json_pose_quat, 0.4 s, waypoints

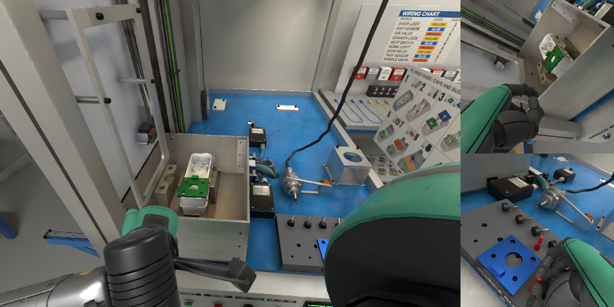R 126 -535 853, 11 29 -95, 94 -34 1, 0, tips 18 35 106, 19 53 108, 6 45 62, -10 43 56, -22 42 51. L 319 -63 1072, 26 24 -93, -83 54 -10, 0, tips 33 -78 95, 29 -110 122, 5 -40 64, -10 -37 59, -22 -38 54. Base. Head -36 36. Camera 83 -51 1438, 65 -47 -60, -58 -81 2
{"right": {"position": [0.126, -0.535, 0.853], "rotation": [0.089, -0.807, -0.569, -0.132], "gripper": 0.000, "thumb": [0.018, 0.035, 0.106], "index": [0.019, 0.053, 0.108], "middle": [0.006, 0.045, 0.062], "ring": [-0.010, 0.043, 0.056], "little": [-0.022, 0.042, 0.051]}, "left": {"position": [0.319, -0.063, 1.072], "rotation": [0.177, -0.476, 0.860, 0.043], "gripper": 0.000, "thumb": [0.033, -0.078, 0.095], "index": [0.029, -0.110, 0.122], "middle": [0.005, -0.040, 0.064], "ring": [-0.010, -0.037, 0.059], "little": [-0.022, -0.038, 0.054]}, "base": [0.000, 0.000, 0.000], "head": [-0.621, 0.620]}

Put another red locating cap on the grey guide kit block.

{"right": {"position": [0.126, -0.535, 0.860], "rotation": [0.090, -0.807, -0.568, -0.132], "gripper": 0.001, "thumb": [0.018, 0.034, 0.106], "index": [0.019, 0.054, 0.108], "middle": [0.006, 0.044, 0.063], "ring": [-0.010, 0.044, 0.056], "little": [-0.021, 0.041, 0.052]}, "left": {"index": [0.029, -0.109, 0.121], "ring": [-0.009, -0.038, 0.060]}}
